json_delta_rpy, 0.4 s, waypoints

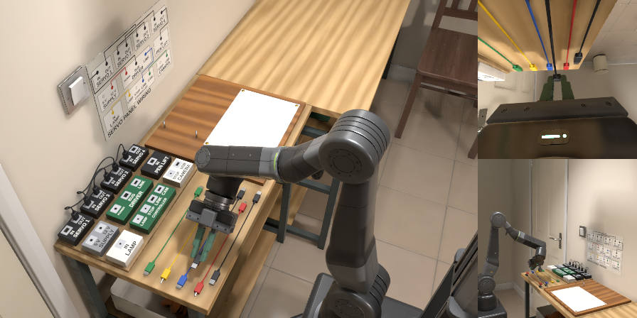R 430 82 60, 2 74 -67, -100 -2 -4, 14. Base. Camera 99 615 1045, 27 -63 -72, -91 -40 1

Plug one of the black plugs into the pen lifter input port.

{"arm": {"position": {"x": 0.2, "y": -11.0, "z": 93.8}, "rotation": {"roll": -8.1, "pitch": -9.7, "yaw": 5.6}, "grip": 0.00}}
